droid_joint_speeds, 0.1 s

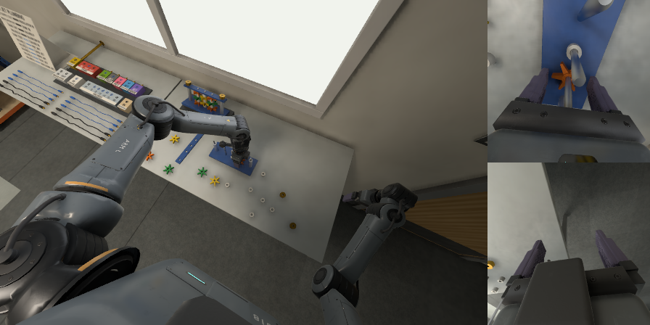R joints 19 5 15 81 -2 -100 -15, 526 -384 101, 0 0 -100, 0 -100 0, 94. L joints 72 27 -111 74 -58 -7 49, 496 195 38, 0 0 -100, 100 2 0, 70. Torso joints 542. Base. Head 28 69. Camera 210 26 849, 32 17 -93, 46 -89 0

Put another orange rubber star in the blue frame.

[0.00, 0.00, 0.00, 0.00, 0.00, 0.00, 0.00, 0.00, 0.14, 0.13, 0.07, 0.24, -0.16, -0.01, 0.08, 0.20, 0.000, 0.000, 0.000, 0.00, 0.00, 0.00]
